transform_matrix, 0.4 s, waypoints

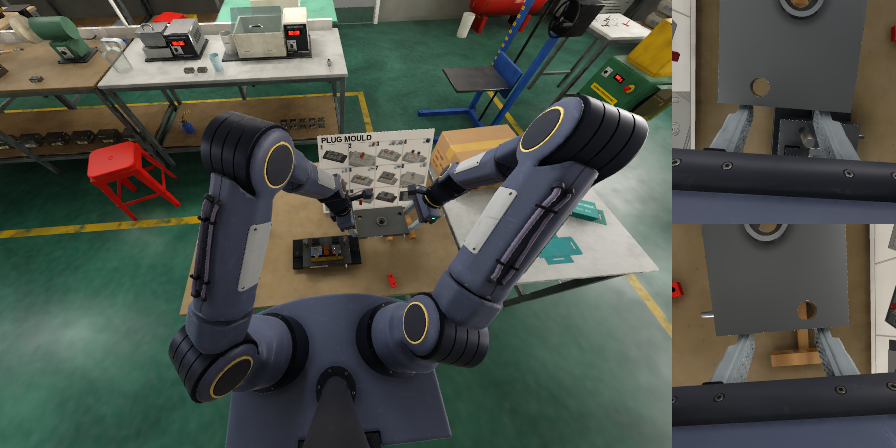R 421 -293 113, 0 34 -94, 100 0 0, 58. L 420 -102 109, 0 -34 -94, -100 0 0, 58. Base. Camera 41 -8 786, 50 -4 -87, -9 -100 0
right matrix: -0.002 1.000 0.003 0.421 0.940 0.001 0.341 -0.293 0.341 0.004 -0.940 0.113; gripper: 0.058
left matrix: 0.002 -1.000 -0.001 0.420 -0.940 -0.002 -0.342 -0.102 0.342 0.001 -0.940 0.109; gripper: 0.058
base: 0.000 0.000 0.000

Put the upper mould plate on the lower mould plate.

right matrix: -0.003 1.000 0.000 0.398 0.926 0.003 0.376 -0.203 0.376 0.001 -0.926 0.116
left matrix: 0.005 -1.000 -0.001 0.397 -0.928 -0.004 -0.372 -0.035 0.372 0.002 -0.928 0.117
